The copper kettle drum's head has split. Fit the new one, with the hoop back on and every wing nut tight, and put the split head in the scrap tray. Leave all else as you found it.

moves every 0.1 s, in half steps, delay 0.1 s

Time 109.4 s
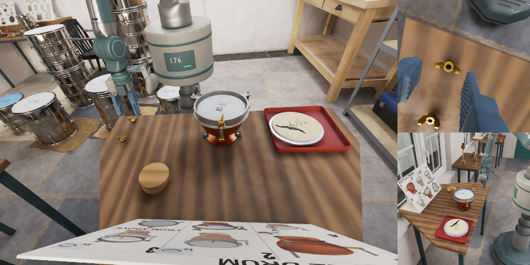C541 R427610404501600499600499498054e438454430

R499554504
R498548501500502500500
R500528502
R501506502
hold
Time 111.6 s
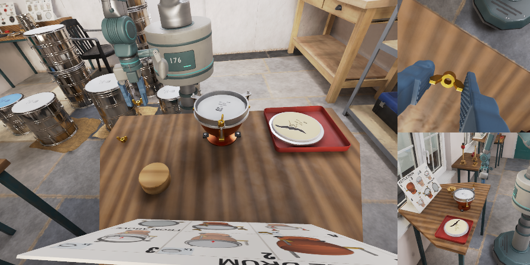C541 R443596402499600500598501522039e450444434

R605420483500456498500
R610424482500454498500
R616438482500452498500
R622456482500450498500
R620476481500450498500
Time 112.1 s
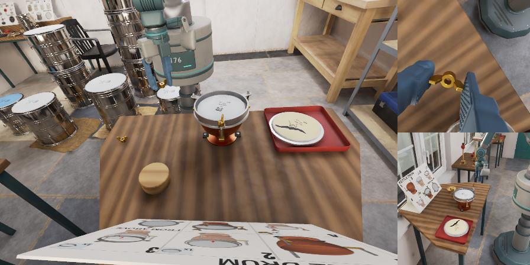C541 R472577397499600500580501560039e470431445

R611494485500454498500
R582510488500466498500
R551520492500480498500
R523514498501490496500
R506504501
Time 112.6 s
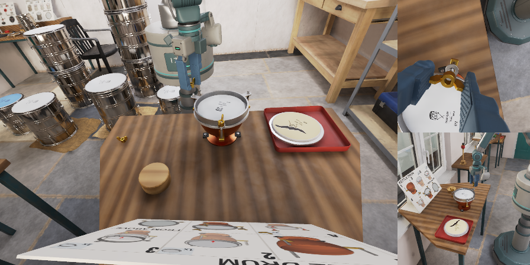C541 R494578393499600500558500582039e484433444

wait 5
R498498501
hold
hold
hold
R498516501
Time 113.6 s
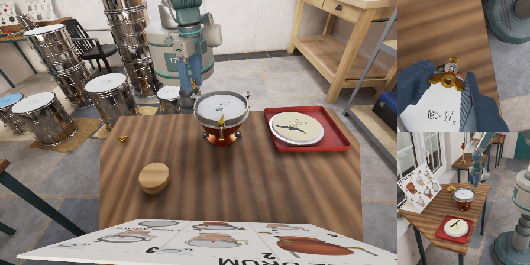C541 R494578393500600500557500582039e484433443

R496534501
R496536499498500500500
R500522500498508500500
R505510497498540501500
R506502491500576500500
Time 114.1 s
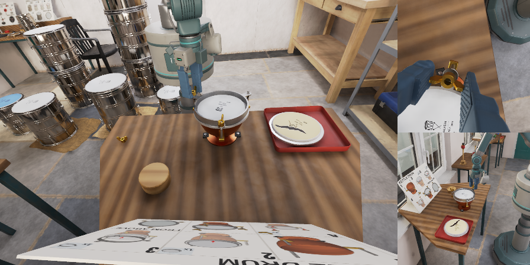C541 R494585393500600500559500581039e485437439

R507502487500594498500
R506502485499598498500
R502500484498598500500
R500500484498598500500
R496500484498596500500
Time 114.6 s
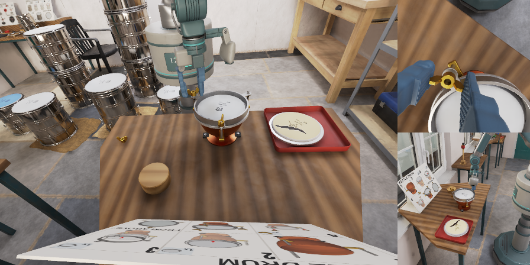C541 R496585389499600500599501513039e486439437

R491500485496596499500
R489500487496598499500
R486500488498598500500
R484500490498598500500
R484500492498590500500
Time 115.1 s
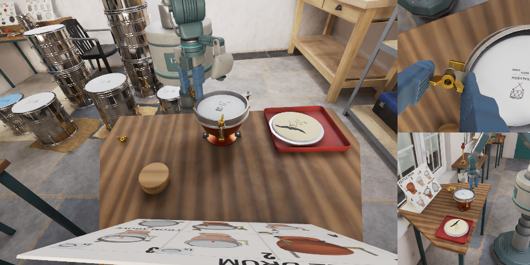C541 R494585385499600500572501431039e485440436

R488500497498556500500
R494500500498522500500
hold
hold
R500498502500500500500
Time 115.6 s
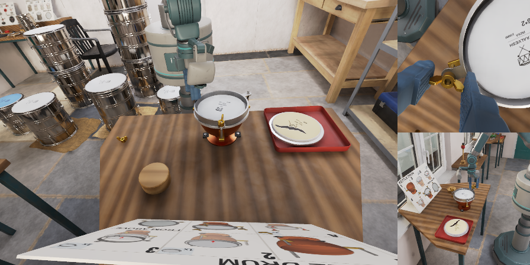C541 R492585384500600501536501407039e484441435

hold
hold
hold
R498498501500500500526
hold
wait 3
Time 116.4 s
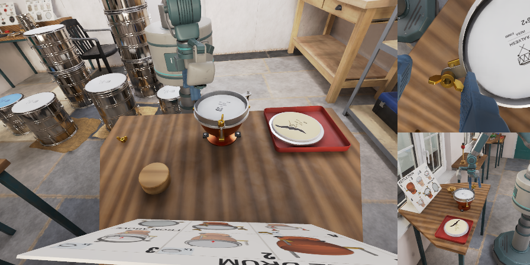C541 R492585384500600501536501407065e484441435

R508494502
R517492498498498500500
R525492506
R526494519
R501496519
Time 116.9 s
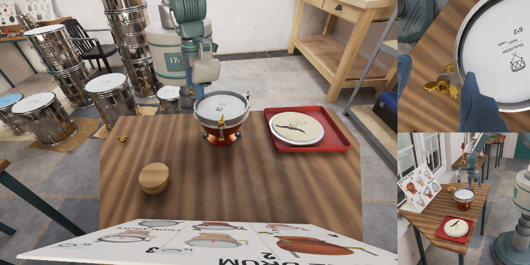C541 R496584385500600500536500407065e485440436

R469498509
R448498495
R443498490
R449496499
R456498518
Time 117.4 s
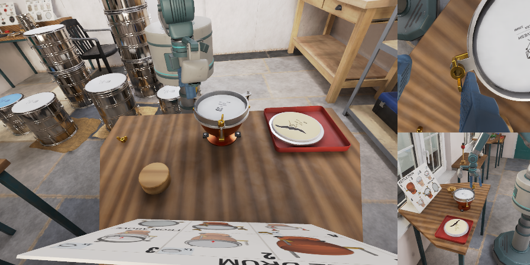C541 R487584385500600500536500407065e481439436

R470498538
R486498548
R510498548
R536498536
R551498525
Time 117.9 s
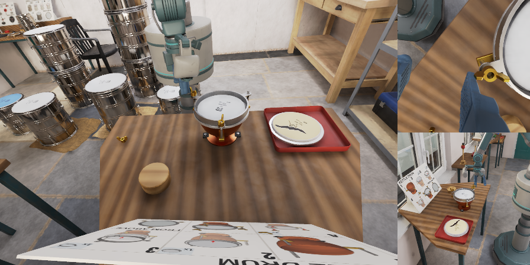C541 R484584394500600499536499407065e478436439

R555498518
R549498500
R541498477500500500500
R521500460
R502498453
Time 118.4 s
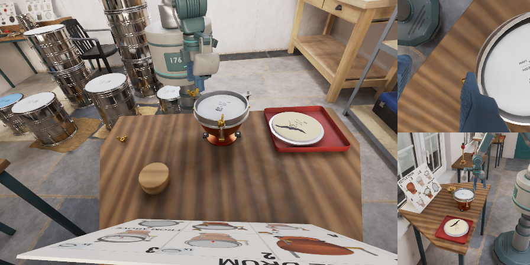C541 R497584393499600500536500407065e486437440

R478498457
R459498467
R448498478
R443498490
R450496510
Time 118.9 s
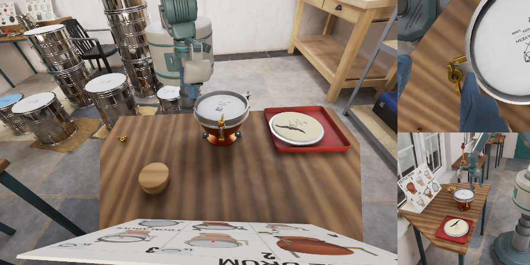C541 R489585385500600500536500407065e482440436

R463496534
R486498548
R506498551
R527498542
R542498529
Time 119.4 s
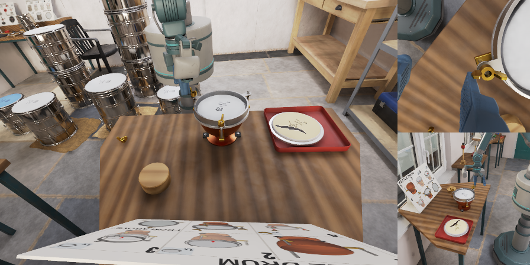C541 R484585393500600499536499407065e478436439

R553500520
R553500509
R544498489
R532498465
R507498454
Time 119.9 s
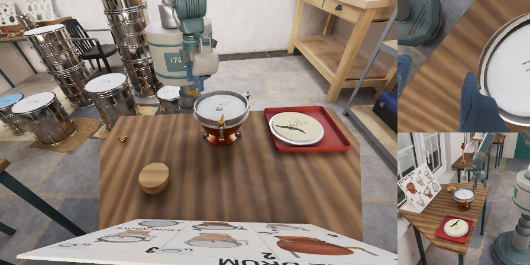C541 R496585394499600500536500407065e486436440

R482498456
R464498464
R451496473
R443496488
R446496503
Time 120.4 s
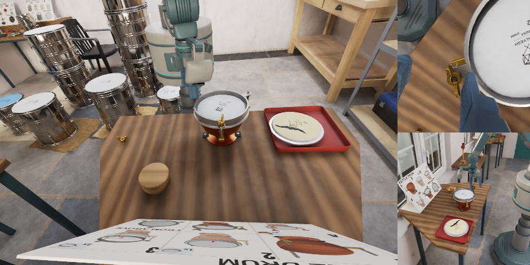C541 R490585385500600500536500407065e483440436

R459498525
R473498543
R498498549
R522498545
R541498535
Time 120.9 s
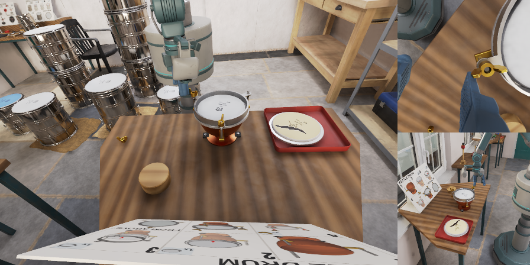C541 R483585393500600499536500407065e478437438

R549498525
R551498511
R549498494
R536498472
R520500455
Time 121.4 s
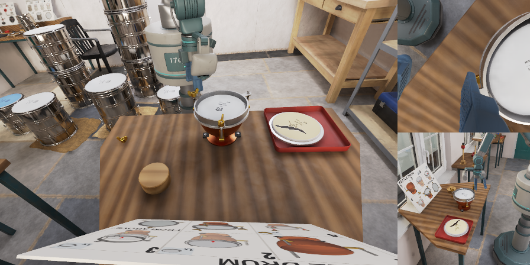C541 R495585395499600500536500407065e485436440

R495500455
R471498462
R454496472
R445496480
R447498499
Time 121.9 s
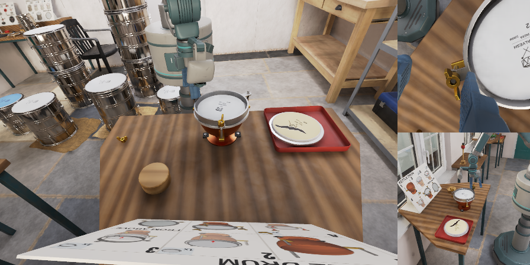C541 R491585385500600500536500407065e483440436

R454498519
R470498538
R487498550
R512498549
R536498538
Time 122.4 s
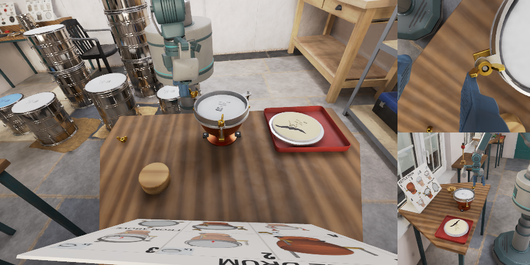C541 R483585392500600500536500407065e478437438

R549498525
R553498520
R548498500
R541498477
R522498460
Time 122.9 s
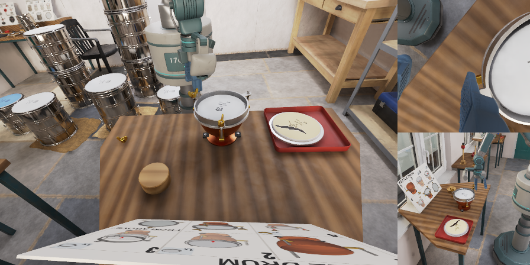C541 R495585395499600500536500407065e485436440

R504498453
R480498458
R465498466
R462498478
R466498487
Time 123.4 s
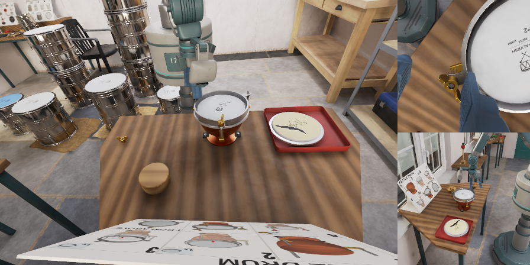C541 R492585385500600500536500407065e484440436

R481498495
hold
R500498502
hold
R500496502
R500480502
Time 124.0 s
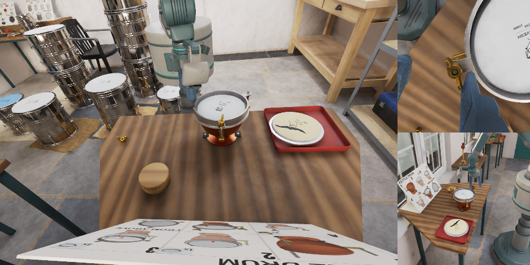C541 R489585384500600500536500407065e482441435

R498458500
R478448498500488500500
R450450495500472500500
R414468490500454500500
R390490486500442500503
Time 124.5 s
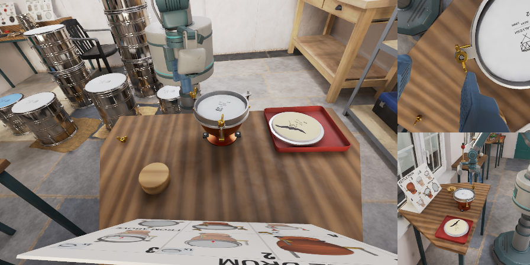C541 R484576383500600499545500411065e478435440

R382518486502438500503
R386540487502440500495
R394560487500444500500
R400572489500446502492
R405580490500448502500
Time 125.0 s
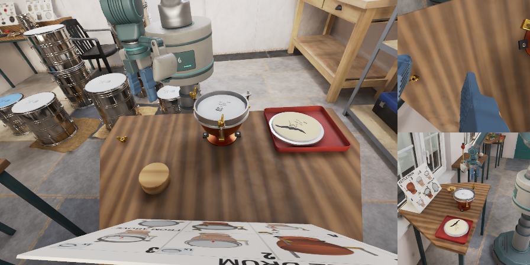C541 R455583379501600500585499447065e461441435

R409582491500450502490
R416576491498454501500
R424570491498460501500
R439554495500468502500
R457538497500476502500
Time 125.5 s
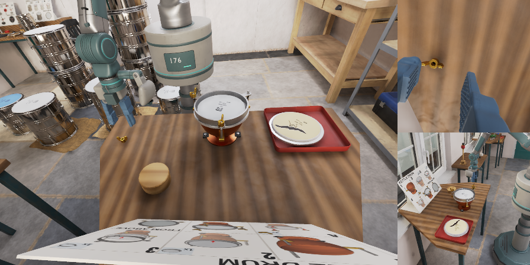C541 R431603376501600500599499488055e445458425

R480520499498486501500
R494506500498496501503
R502498500500500502500
hold
R501498502
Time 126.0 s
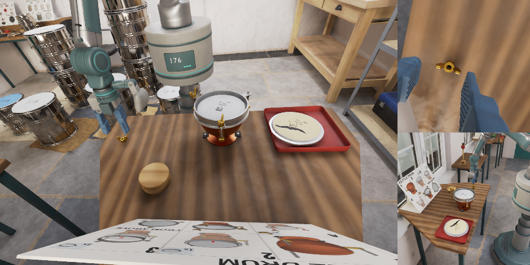C541 R425609376500600500600500500055e441463423

R501498502500500500496
hold
hold
hold
hold
hold
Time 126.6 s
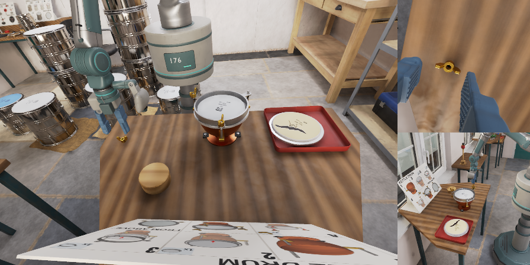C541 R425609376500600500600500500054e441463423

R503496503
hold
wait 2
R502522500
R502546500498502501496
R500556502
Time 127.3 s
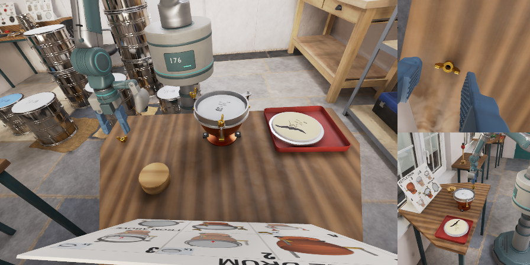C541 R425610376500600500600500500054e441464422

R498548501
R497528503
hold
R501496502500500500500
hold
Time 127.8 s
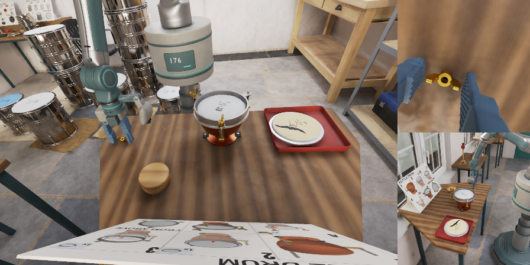C541 R425621376500600499600500499050e440472419

hold
hold
R498498501500500500496
R493500502500500500483
hold
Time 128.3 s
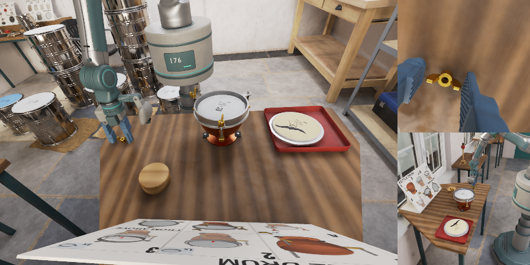C541 R424621376500600500600500499050e440472419

hold
hold
R501494502
R501476502500500500494
R503454503500498500500
R517430504500494500500
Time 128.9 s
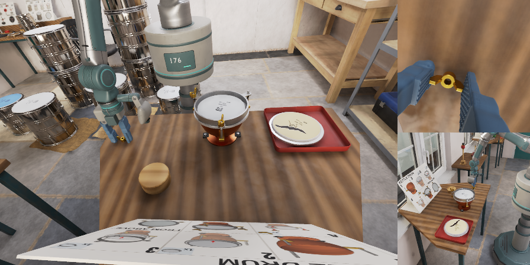C541 R424620376500600500600500499039e439471420

R535414507500488500500
R562408509500482500500
R583412513500474500500
R594416513502470500500
R596418512502470499500
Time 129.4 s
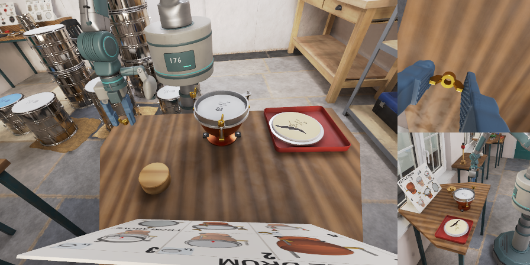C541 R436599377500600499599501513039e449453427

R598420513502468499500
R599424515500468498500
R607436517500466500500
R613448516502464499500
R620466516502462499500
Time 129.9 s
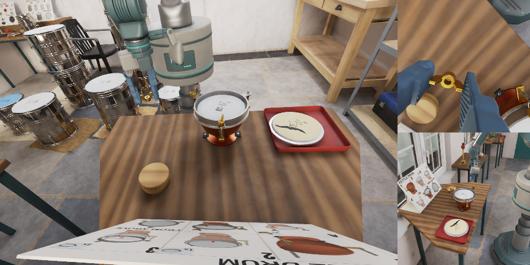C541 R462579381499600499591501541039e466437438

R623480519500460498500
R625492519500458498500
R625496519500458498500
R626500517500460498500
R626502517500460498500
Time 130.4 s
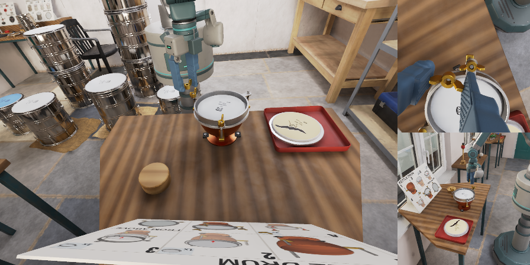C541 R494574385499600500570501571039e484434442

R624502517500460498500
R622500516500460498500
R613500516500462498500
R599504515500468498500
R572512510499476498500
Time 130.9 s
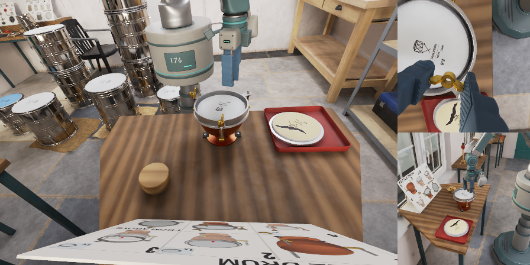C541 R527575389499600500540500592039e501437445

R544520505499486498500
R518514502500494498500
R504504501
hold
hold
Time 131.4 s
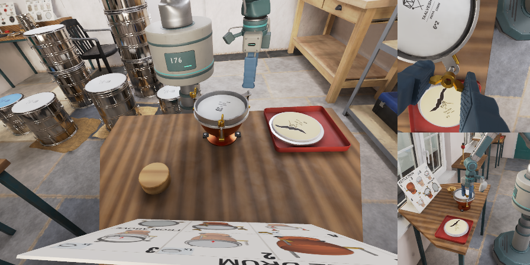C541 R538578390500600500528500596039e508441444

hold
hold
R498496501
R495496503
hold
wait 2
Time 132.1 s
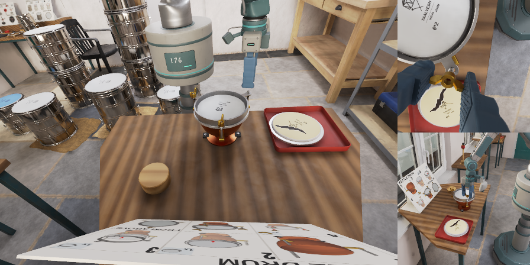C541 R538578391500600500529500596039e507440444

R498514501
R498532501
R498534501498498500500
R500522500498506500500
R504508499498540500500
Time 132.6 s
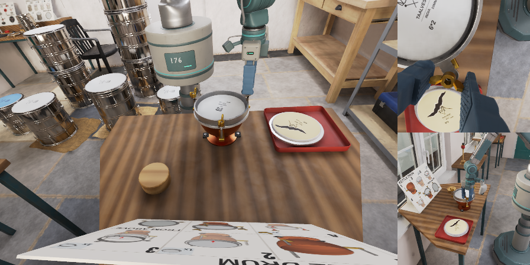C541 R538584390500600500528500596039e509444442

R509502496500576500500
R510500492500594498500
R509500490499596498500
R507500487499596498500
R505498487499596498500
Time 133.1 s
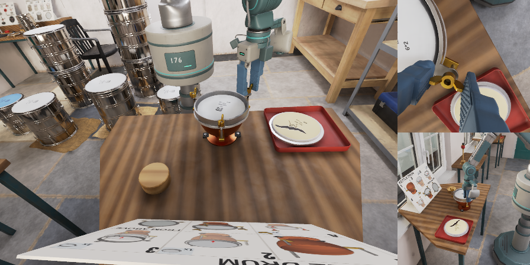C541 R541585388499600500585501552039e511446440

R502498486499598498500
R498498485499598498500
R496498484498596500500
R491498485498596500500
R489498487498596500500
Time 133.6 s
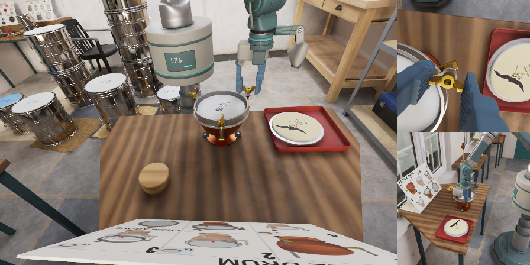C541 R541585384500600500594501466039e511448438

R488498489498590500500
R491498496498556500500
R494498500498520500500
hold
R497498503498500500500
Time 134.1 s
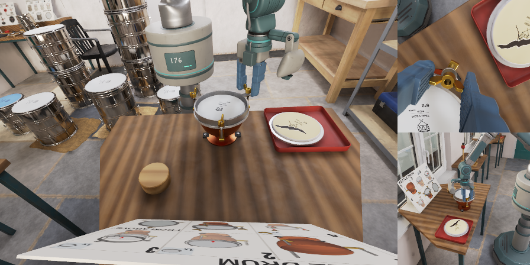C541 R540585382500600500564500423039e510449437

hold
hold
R497498503498498500526
hold
hold
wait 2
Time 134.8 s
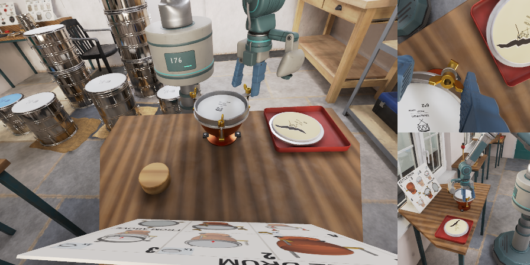C541 R540585382500600499564500423065e510448437

hold
R499498504
R507494504
R517490506
R522490518
R516494527
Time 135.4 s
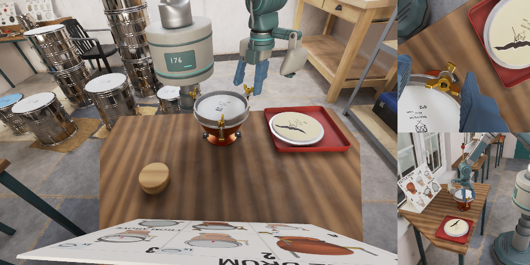C541 R542584382500600499564500423065e511448438

R490496514
R463496491
R451498475
R449500475
R450500487
